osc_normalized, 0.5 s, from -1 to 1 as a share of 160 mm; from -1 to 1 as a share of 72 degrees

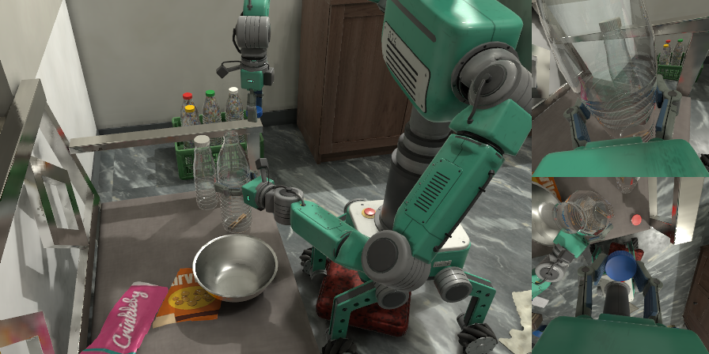R 446 -89 336, -1 0 -100, -36 -93 1, 40. L 517 -36 165, 59 -79 -17, -80 -60 0, 87. Camera 557 1033 988, -10 -79 -61, -99 12 0

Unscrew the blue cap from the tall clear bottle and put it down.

[0.004, -0.002, -0.083, -0.002, -0.005, -0.159, 0.47, 0.004, 0.002, 0.003, 0.000, 0.000, 0.000, -0.48]
